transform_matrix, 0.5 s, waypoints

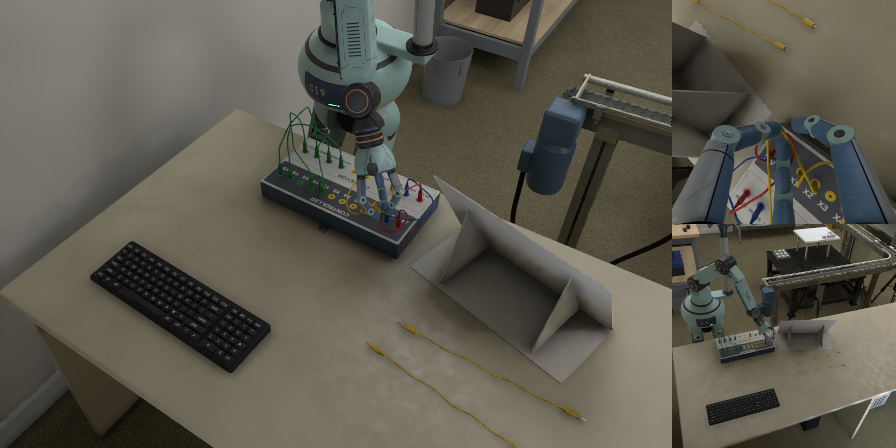R 441 404 157, 29 44 -85, 10 -90 -43, 17, tips 0 -12 143, 16 9 147, -16 8 146. Base. Camera 1338 882 1147, -58 -39 -71, -56 83 0
matrix: 0.953 0.098 0.287 0.441 -0.041 -0.895 0.444 0.404 0.300 -0.435 -0.849 0.157; gripper: 0.017; thumb: 0.000 -0.012 0.143; index: 0.016 0.009 0.147; middle: -0.016 0.008 0.146
base: 0.000 0.000 0.000

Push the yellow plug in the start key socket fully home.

matrix: 0.950 0.082 0.302 0.453 -0.068 -0.889 0.453 0.412 0.305 -0.451 -0.839 0.163; gripper: 0.046; thumb: 0.000 -0.054 0.151; middle: -0.016 0.011 0.147
